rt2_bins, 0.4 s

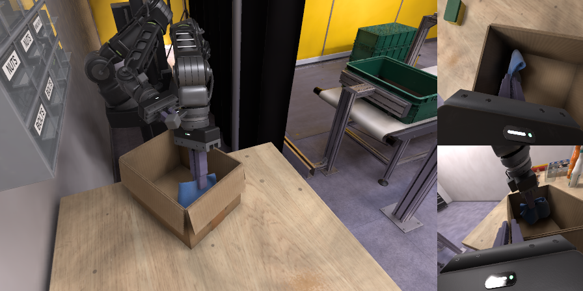R 555 1 153, 82 45 -35, 47 -88 0, 10. L 725 -12 113, 35 -10 -93, -83 -49 -26, 4. Camera 1176 -117 592, -74 26 -62, 35 94 -3

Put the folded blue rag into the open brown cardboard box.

0 128 128 128 128 128 128 255 102 110 91 133 156 128 242
